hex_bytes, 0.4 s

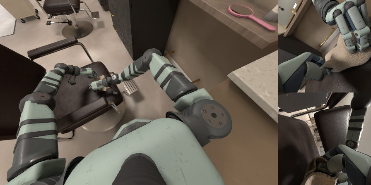R -324 593 307, -63 77 13, -73 -53 -43, 3, tips 15 26 106, 22 40 105, 4 42 106, -11 41 103. L -350 600 414, 9 99 7, -85 11 -51, 3, tips 14 -34 103, 19 -50 106, 3 -49 105, -10 -43 102. Camera 633, 0 90 43, 100 0 0

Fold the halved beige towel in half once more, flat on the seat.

7E17E37CC6298158DCFFF800800800800800800800800800800800800800800800800800800FFF800800800800800800800800800800800800
